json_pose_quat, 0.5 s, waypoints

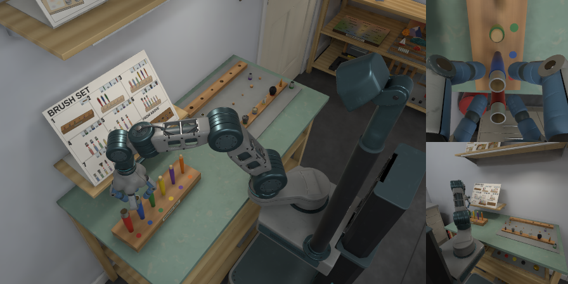R 494 414 184, 1 0 -100, -73 68 -1, 47, tips 0 -33 157, 32 0 157, 0 33 157, -33 0 157. Base. Camera -86 751 1184, 39 -52 -76, -80 -60 0
{"arm": {"position": [0.494, 0.414, 0.184], "rotation": [0.002, -0.401, 0.916, -0.002], "gripper": 0.047, "thumb": [0.000, -0.033, 0.157], "index": [0.032, 0.000, 0.157], "middle": [0.000, 0.033, 0.157], "ring": [-0.033, 0.000, 0.157]}, "base": [0.000, 0.000, 0.000]}

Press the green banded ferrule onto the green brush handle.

{"arm": {"position": [0.494, 0.413, 0.212], "index": [0.033, 0.000, 0.157], "ring": [-0.032, 0.000, 0.157]}}
